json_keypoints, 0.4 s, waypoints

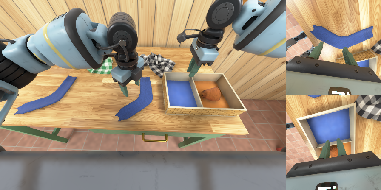R 529 -212 963, 0 0 -100, 100 -3 0, 22. L 458 48 936, 1 -1 -100, 80 -60 1, 64. Base. Head 0 55. Camera 203 0 1248, 57 0 -82, 0 -100 0
{"right": {"points": [529.1, -212.0, 1082.8, 507.9, -211.4, 962.8, 550.1, -212.6, 962.7]}, "left": {"points": [457.4, 48.6, 1056.0, 491.9, 22.6, 936.5, 424.8, 72.8, 935.6]}, "base": [0.0, 0.0, 0.000], "head": [0.001, 0.960]}

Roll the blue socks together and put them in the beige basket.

{"right": {"points": [565.5, -140.7, 1068.4, 541.7, -141.1, 948.4, 588.9, -140.4, 948.3]}, "left": {"points": [438.8, 65.5, 1040.1, 465.1, 39.7, 920.3, 413.4, 90.9, 920.0]}, "base": [0.0, -0.2, 0.000]}
